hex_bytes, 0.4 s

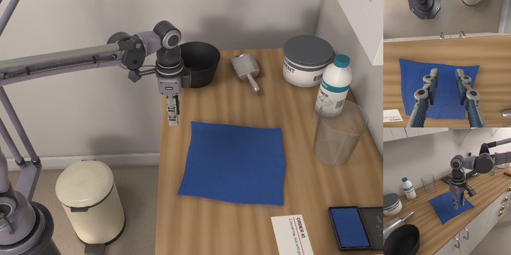R -72 721 737, 0 100 -1, 6 1 100, 30. Camera 1761, -3 72 69, 100 4 0

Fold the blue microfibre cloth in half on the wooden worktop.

604AFBAB780180287FB77
